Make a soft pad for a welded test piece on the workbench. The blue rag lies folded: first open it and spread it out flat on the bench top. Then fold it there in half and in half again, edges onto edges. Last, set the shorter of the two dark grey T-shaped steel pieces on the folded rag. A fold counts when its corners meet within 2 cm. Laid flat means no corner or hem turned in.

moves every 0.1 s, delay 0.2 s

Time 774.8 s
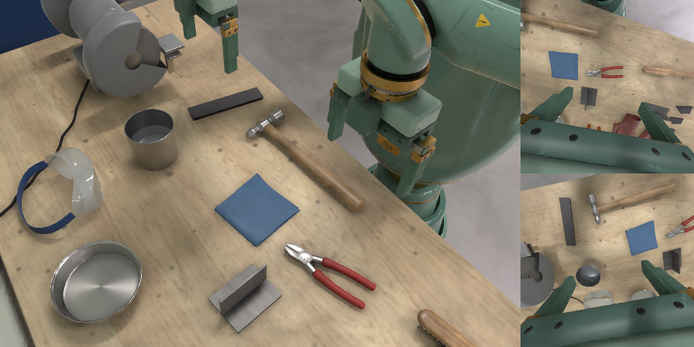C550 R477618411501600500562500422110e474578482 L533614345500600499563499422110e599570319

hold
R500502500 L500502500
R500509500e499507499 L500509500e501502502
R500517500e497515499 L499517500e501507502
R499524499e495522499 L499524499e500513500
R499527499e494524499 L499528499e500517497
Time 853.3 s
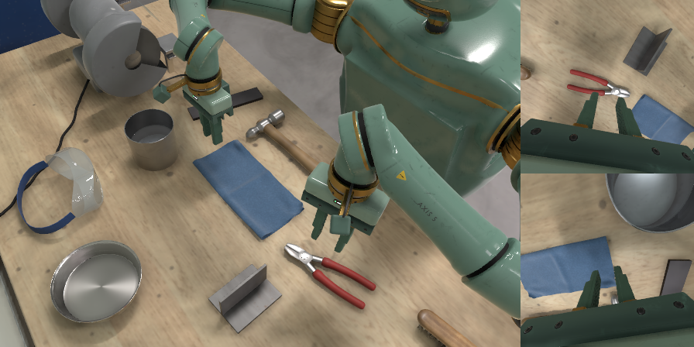C550 R474675415505600493439509579024e463632491 L526659337485598489419494558041e591631302

L509498464495512501500e526507494
L506499475496508501500
L503499488497504501500
hold
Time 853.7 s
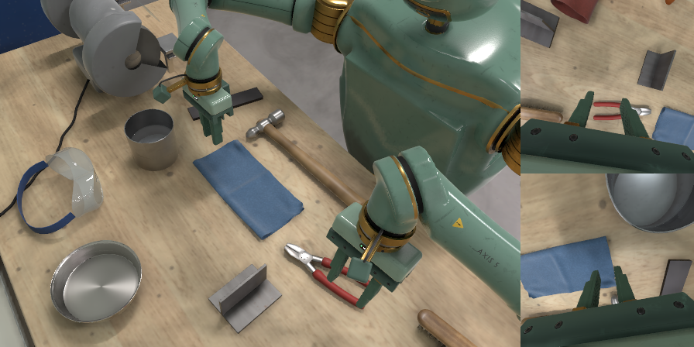C550 R474675415505600493439509579024e462632490 L531658319480597485433498574045e602635300

hold
hold
hold
R501506500
R501513500
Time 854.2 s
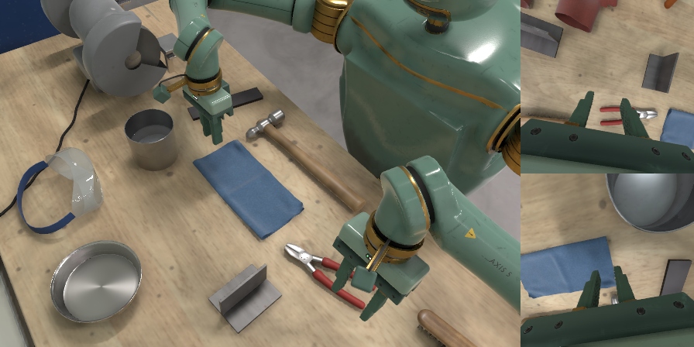C550 R474675415505600493439509579024e462632490 L531658317479596484434499575045e602635299

R501519501
R501521501
R501519501
R501514501
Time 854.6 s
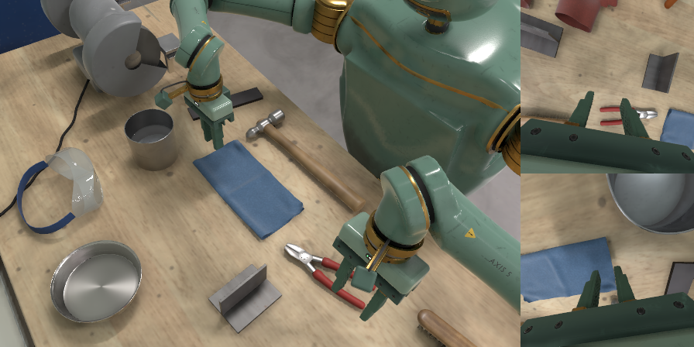C550 R474681415505600493439509579024e462635491 L531658317479596484434499575045e602635299

R501508500
hold
hold
hold
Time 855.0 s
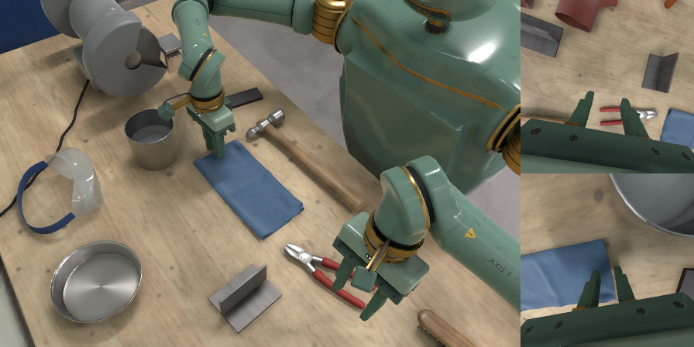C550 R474686415505600493439509579024e462637491 L531658317479596484434499575045e602635299

R500500501
R500502501
R500504500
R501505500
R501505500
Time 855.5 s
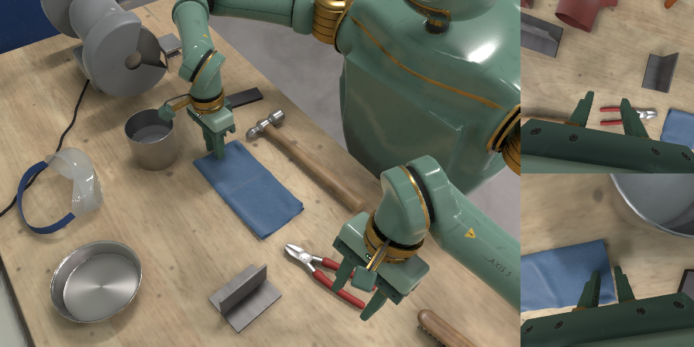C550 R474687416505600493439509579024e463638491 L531658317479596484434499575045e602635299

R500500500
hold
hold
R501499501
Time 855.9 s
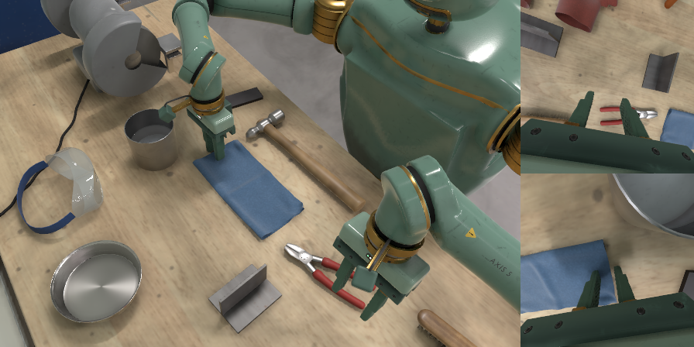C550 R474687415505600493439508579024e462638491 L531658317479596484434499575045e602635299

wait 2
R501500500
R501501500
R501502500
R501503500
R501503500500500500492
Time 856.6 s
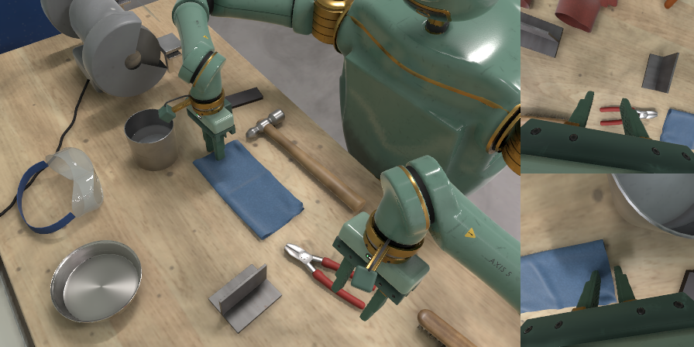C550 R474687415505600493439509579024e463638491 L531658317479596484434499575045e602635299

R502502498
R504502496500500500492
R504502495
R504502496500500500495
R504502496500500499495
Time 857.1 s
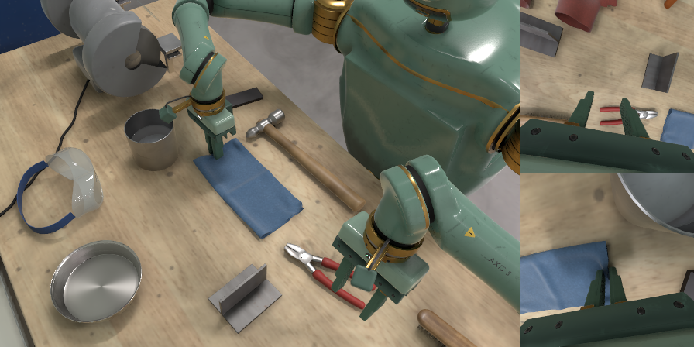C550 R475687415504600493439508579009e462638490 L531658317479596484434499575045e602635299

R503502497
hold
hold
hold
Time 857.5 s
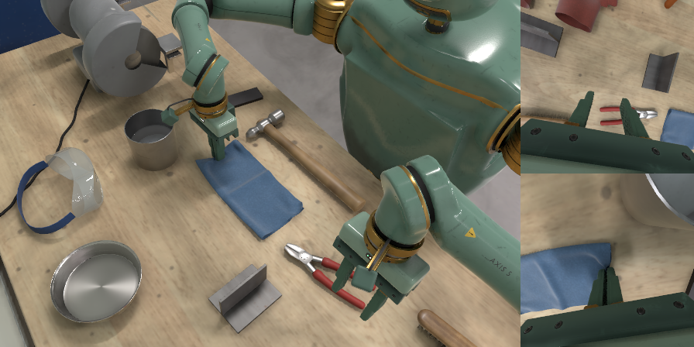C550 R476687413505600493439508579003e462638488 L531658317479596484434499575045e602635299

hold
R502493499
R504486497
R505483494
R505484493
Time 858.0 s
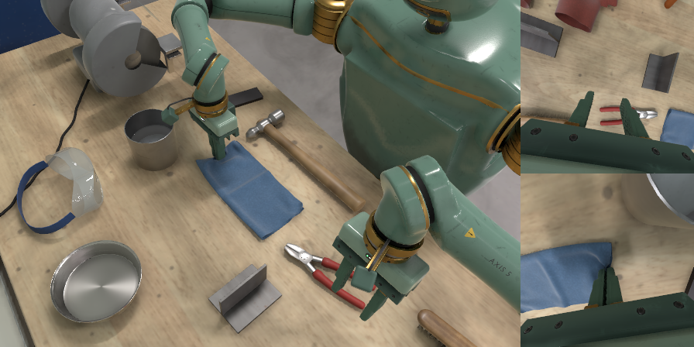C550 R476684413505600493439509579002e462637487 L531658317479596484434499575045e602635299

R504489496
hold
hold
hold
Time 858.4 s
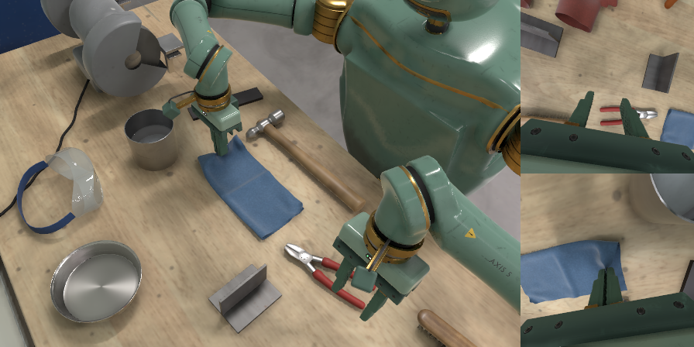C550 R478680411505600493439508579002e461635485 L531658317479596484434499575045e602635299

R497506504
R494511507500500500505
R493514509
R494512508499500501524
R496506507
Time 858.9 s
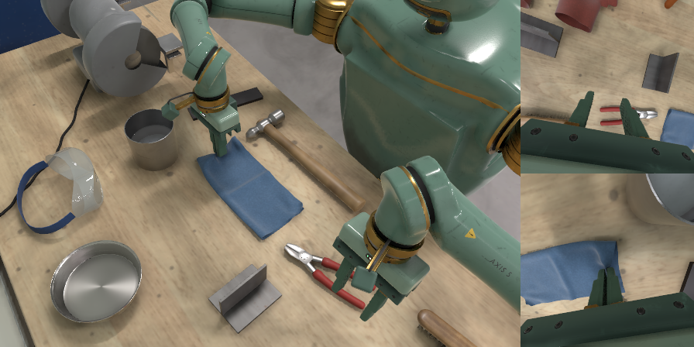C550 R476683412505600493439509579004e462636488 L531658317479596484434499575045e602635299

R496499506501500501500
R498491503503500502500
R500487500504500503500
R501490499
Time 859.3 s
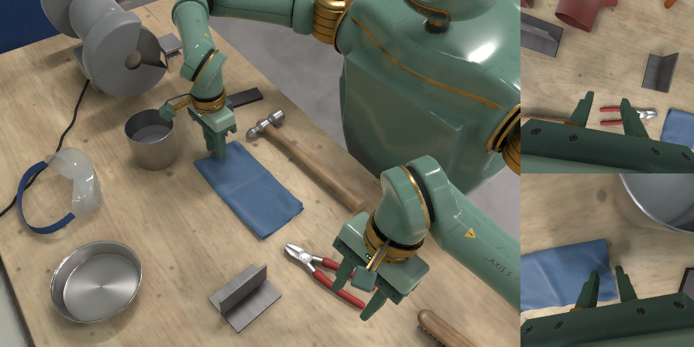C550 R474685415504600494439507579028e462636490 L531658317479596484434499575045e602635299

R501495500
hold
hold
R501504500500500500504
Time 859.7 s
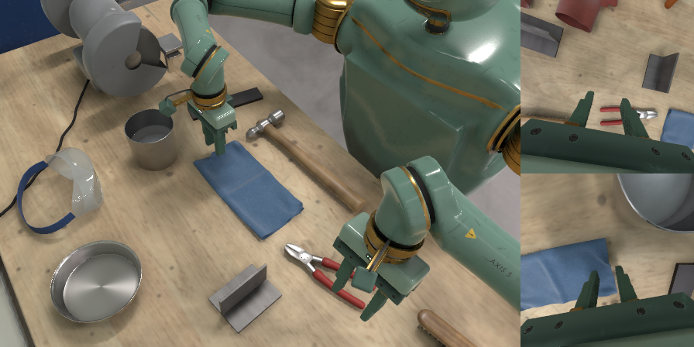C550 R474681415502600497439504579028e462634488 L531658317479596484434499575045e602635299

R501509499
R501510499
R501509499
R501505499500499500500
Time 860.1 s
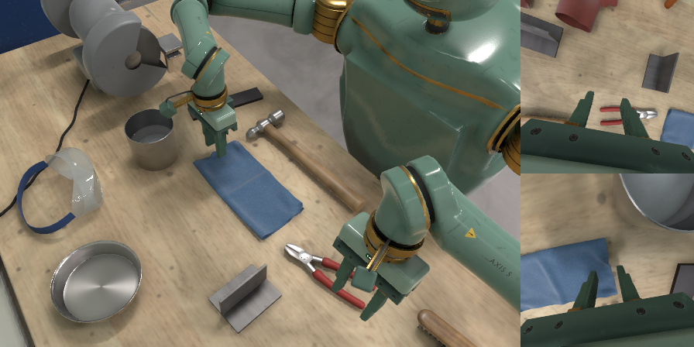C550 R475684415502600497439504579032e462636488 L531658317479596484434499575045e602635299

hold
R501500500500500500503
hold
R501499501500500500495
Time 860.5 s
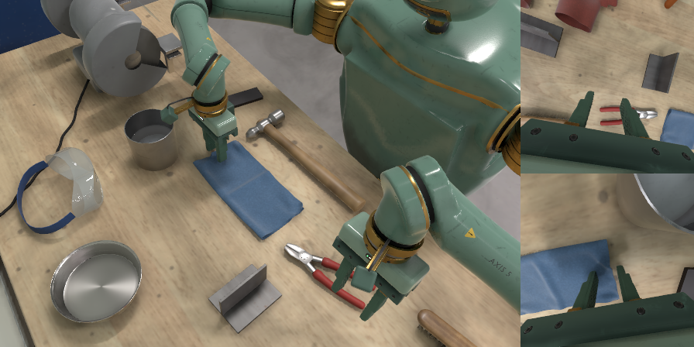C550 R475686414502600497439504579032e462636487 L531658317479596484434499575045e602635299

hold
hold
R500500500
hold
